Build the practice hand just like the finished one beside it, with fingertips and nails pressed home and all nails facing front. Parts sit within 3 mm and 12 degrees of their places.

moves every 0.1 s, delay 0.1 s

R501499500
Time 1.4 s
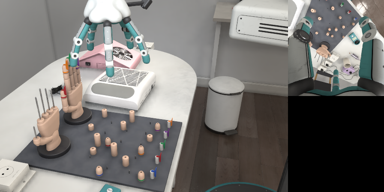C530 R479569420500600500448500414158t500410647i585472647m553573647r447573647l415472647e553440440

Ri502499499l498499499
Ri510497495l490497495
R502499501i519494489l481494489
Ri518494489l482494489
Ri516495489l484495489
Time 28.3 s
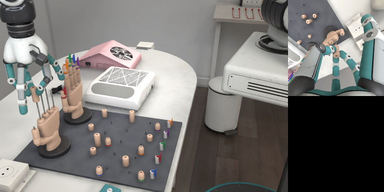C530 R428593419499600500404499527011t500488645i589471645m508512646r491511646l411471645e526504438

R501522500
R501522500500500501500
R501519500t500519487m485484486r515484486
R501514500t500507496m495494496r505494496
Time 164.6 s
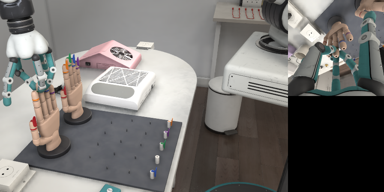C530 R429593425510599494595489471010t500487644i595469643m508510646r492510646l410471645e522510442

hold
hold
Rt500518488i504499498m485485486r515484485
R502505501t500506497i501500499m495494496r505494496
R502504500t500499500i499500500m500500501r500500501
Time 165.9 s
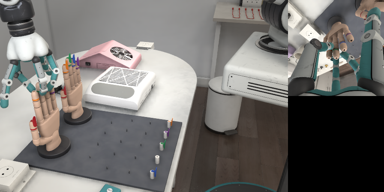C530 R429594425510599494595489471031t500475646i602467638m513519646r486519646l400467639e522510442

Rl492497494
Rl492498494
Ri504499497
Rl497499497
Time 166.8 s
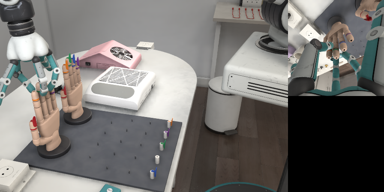C530 R429594425510599494595489471035t500474647i612464630m515521647r485521647l388463629e522510442

Rt500447498m532544498r469544498
Rt500460494m525534494r475535494
Rt500477494
hold
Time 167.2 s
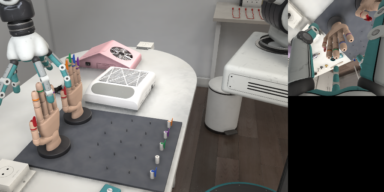C530 R429594425510599494595489471145t500418649i613463629m547565650r453565650l387463629e522510442

Rm502503499
hold
R502497501t500506500m499499500r501498500
R503490501t500513500m496495500r503495500
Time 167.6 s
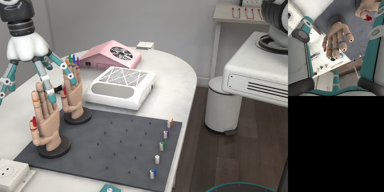C530 R429594425510599494595489471158t500410646i613463629m553573647r447573647l387463629e522510442

R505482501t500513500m495493500r505493500
R515477503500500501500t500510500m494492500r506492500
R527477506501500502500t500506500m494492500r506492500
R538483508501499503500t500504500m494491500r506492500
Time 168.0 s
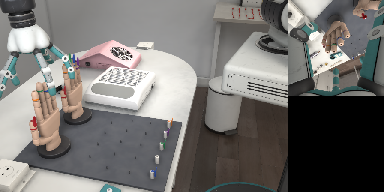C530 R432588425510599494595489471142t500424647i613463629m547565647r453565647l387463629e525504443

R546492508502499503500t500504500m494491500r506491500
R550500508502500503500t500505500m494491500r506491500
R551506508502500503500t500506500m493491500r507491500
R551510508502500503500t500507500m493491500r507491500
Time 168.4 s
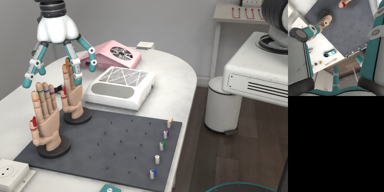C530 R450584428504600497596495472121t500430647i613463629m540554647r460555647l387463629e542484445

R551512508502500502500t500507500m493491500r507491500
R551514507502499501500t500507500m493491500r507491500
R550517507501499501500t500508500m493491500r507490500
R548520506t500508500m493491498r507490498
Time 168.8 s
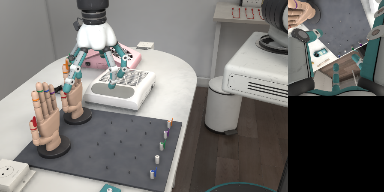C530 R472590431501600499596499472097t500439647i613463629m532544647r468544647l387463629e557473446

R547523506t500508500m493490494r507490494
R546527507t500509500m493490490r507491490
R544529508t500510499m494491488r506491488
R542530509t500511495m494492491r506492491
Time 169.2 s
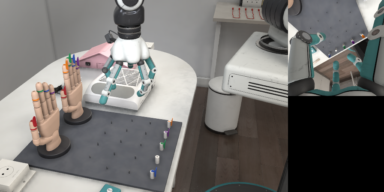C530 R492601434500600500596500472069t500449647i613463629m523531641r477531641l387463629e566469447

R540531509t500511491m494492495r506492495
R537535507500499500500t500511489m494492499r506491499
R533539505t500510491m494491500r506491500
R525542504t500510495m497496500r503496500
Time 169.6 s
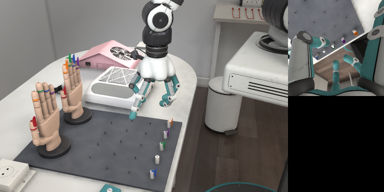C530 R510615437500600500596500473043t500464638i613463629m515521633r485521633l387463629e566469447

R517543503t500508498m497496500r503497500
R510539502t500507499
R506532502t500505500
R503522501t500506500
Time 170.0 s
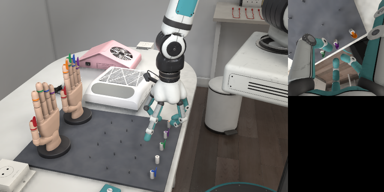C530 R518634438500600500596500473027t500475633i613463629m512516633r489516633l387463629e553476445

R502513501t500502499i499500501m499499499r501498499l500500501
R501506500t500505497i497501503m497496497r503496497l503501503
Rt500502500i499500500m500501500r499500500l500500501
Rm501501501r499501501
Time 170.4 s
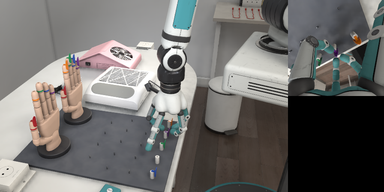C530 R518641438500600500596500473021t500480632i612463629m510514632r490514632l388463630e546481443

Ri502500498m502502501l499500499
Rt500501500m500499500r501499500
Rm500499500r500499500
R501498501t500502499i502499498m498498499r501498499l499500499
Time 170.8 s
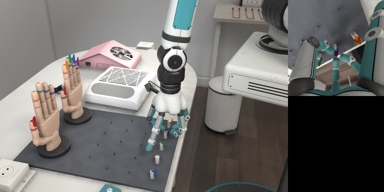C530 R518641438500600500596500473020t500482633i610465632m511515632r490514633l390464632e546481443

Rt500501500i503499497m499500500r501499500l497499497
R502499500t500504500m498497500r503497500
Rt500504500m498496500r503496500
Rt500505500m497496500r503496500
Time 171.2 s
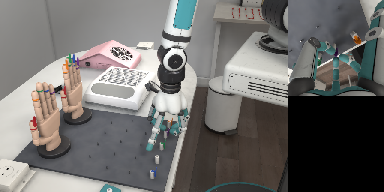C530 R518641438500600500596500473015t500485632i610464632m509513632r491512633l390464632e546480443

Rt500505500m497496500r503496500
Rt500504500m497496500r503496500
Rt500505500m497496500r503496500
Rt500505500m496496500r504495501
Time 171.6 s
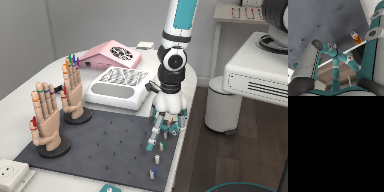C530 R518641438500600500596500473004t500490632i610464632m507508633r494508633l389464631e546480443

Rt500505500m495495501r504495501
Rt500500499m498499498r502499498l498499498
Rt500502497i500500499m497497495r503498495l501500500
Rt500503496i497501503l504501504
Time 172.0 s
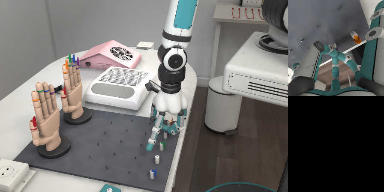C530 R518641438500600500596500473000t500492633i610464632m506506635r495505634l389464631e546480443

Rt500504497i495502504m497497497r503497497l506502505
Ri495501504r504497497l505502504
R501498501i496501503m496496497l504501503
R501493501i495501504m496496496l505502504
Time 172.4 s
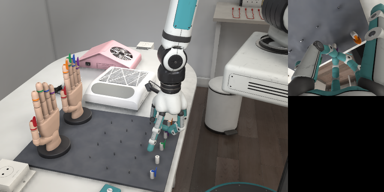C530 R518641438500600500596500473000t500493632i604466637m506506634r495505633l396466637e546480443

R500486500i497501502l505502503
R499478500l503501502
R497470501i499501501
R490462502i497501502l503501502
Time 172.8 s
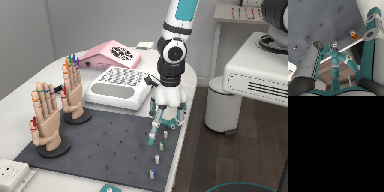C530 R518634438500600500596500473000t500493632i600467639m506506634r495505633l401468640e551477444

R482456501500499500500i498501501l503501502
R475455500i499500500
R470457499i499500500
R465460498i497501502
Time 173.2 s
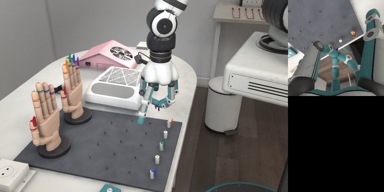C530 R509615438499600500597500474000t500493632i598468641m506506634r495505633l403469642e565469448

R462463498500499499500i495502503
R459467498
R457471498
R456473497
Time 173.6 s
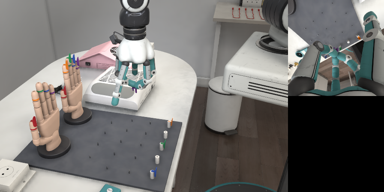C530 R491600437501600500597499475000t500493632i594470643m506506634r495505633l403469642e567468448

R456473496500499501500i498500500
R455475497
R454477498499499501500i498500501
R452479498
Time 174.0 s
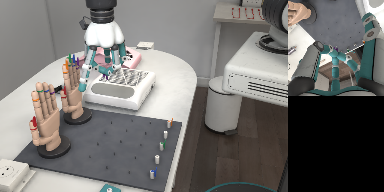C530 R471589436500600500597500476000t500493632i592470644m506506633r495505633l403469642e559472448

R450481499498500500500
R450486499498499501500
R452490499
R458497499499500501500
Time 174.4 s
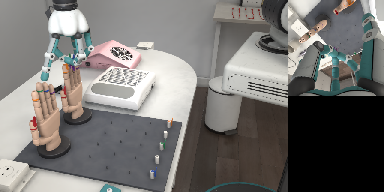C530 R448582436500600497597499477000t500493632i591470644m506506633r495505633l403469642e545481447

R465505500
R478514500499500501500
R491520500
R499519500
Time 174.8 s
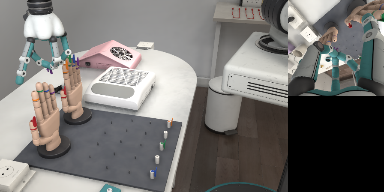C530 R435586436500600496597499477000t500493632i591470644m506506633r495505633l403469642e533492447

R502514501
R502507501t500503498
hold
R502499500
